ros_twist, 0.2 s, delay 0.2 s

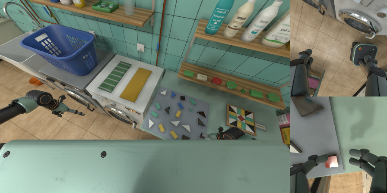R 190 -447 42, 0 0 -100, -53 -85 0, 47, tips 0 -33 130, 12 31 130, -12 32 131. L 345 511 158, 0 0 -100, 0 -100 0, 126, tips 0 75 145, 12 -74 147, -12 -74 147. Base. Camera 118 0 801, 50 0 -87, 0 -100 0

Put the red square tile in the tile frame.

right_twist: {linear: {x: -0.011, y: 0.025, z: -0.018}, angular: {x: 0.03, y: 0.00, z: 0.03}}
right_gripper: {position: 0.047}
right_thumb: {thumb_x: 0.000, thumb_y: 0.000, thumb_z: 0.000}
right_index: {index_x: 0.000, index_y: 0.000, index_z: 0.000}
right_middle: {middle_x: 0.000, middle_y: 0.000, middle_z: 0.000}
left_twist: {linear: {x: -0.001, y: 0.002, z: -0.001}, angular: {x: 0.00, y: 0.00, z: 0.00}}
left_gripper: {position: 0.126}
left_thumb: {thumb_x: 0.000, thumb_y: 0.000, thumb_z: 0.000}
left_index: {index_x: 0.000, index_y: 0.000, index_z: 0.000}
left_middle: {middle_x: 0.000, middle_y: 0.000, middle_z: 0.000}
cmd_vel: {linear: {x: 0.000, y: 0.000}, angular: {z: 0.00}}
